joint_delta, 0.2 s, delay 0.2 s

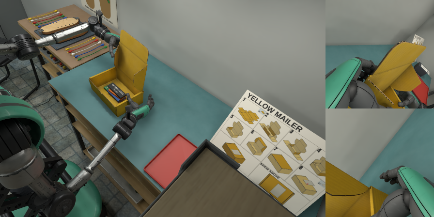R joints 0 17 -6 106 44 -21 67, 557 -146 67, 54 84 -10, 82 -55 -17, 96, tips 26 -8 123, 21 104 125, 4 106 125, -13 107 122, -28 104 102. L joints 64 20 -37 52 108 -72 11, 608 31 189, -48 -82 -32, -88 46 13, 70, tips 15 -2 124, 21 -87 125, 4 -88 126, -13 -88 121, -27 -90 109. Torso joints 272. Base. Camera 73 -651 826, 52 38 -76, 68 -73 10

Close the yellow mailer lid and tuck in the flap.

R498508489488509524486500t482502500i500502500m500500500r500500500l500500500 L515495503471501488489494t500501500i500508500m500508500r500508500l499507500 B500500500
